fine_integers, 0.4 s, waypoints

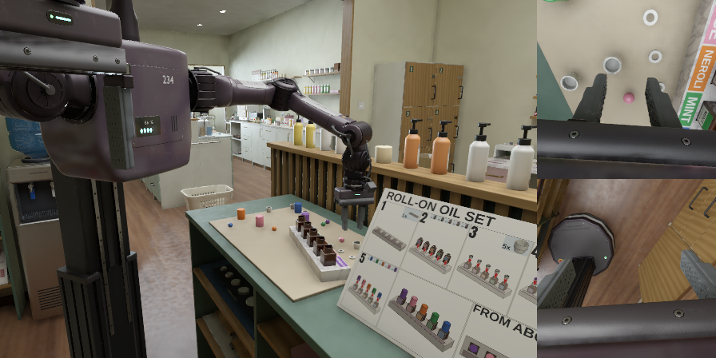R 403 -400 426, 0 0 -100, 0 -100 0, 110. L 465 455 89, -1 -1 -100, -80 -60 1, 40. Base. Camera 666 -571 478, -42 88 -23, 90 43 -1
40285,-39974,42602,-31415,9,47,11000,46467,45459,8879,27980,-14097,-39,3966,0,0,0

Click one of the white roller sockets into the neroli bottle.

40247,-39999,42641,-31407,9,15,11000,47861,46654,7234,28042,-14129,8,3966,-7,-6,-3
